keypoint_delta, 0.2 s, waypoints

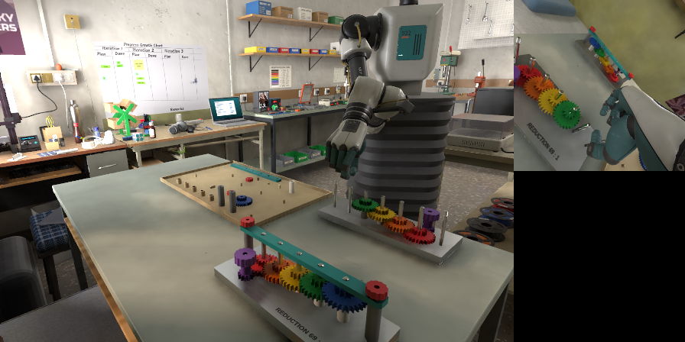R 207 237 679, -8 100 -3, -54 -7 -84, 15, tips 17 25 106, 17 68 107, 7 44 74, -10 41 66, -21 39 60. Base. Camera 1160, -1 30 95, 100 3 0

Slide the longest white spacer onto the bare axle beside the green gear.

R441490581516500505501501505t500500500i500501500m500500500r500500499l501500499 B500500500
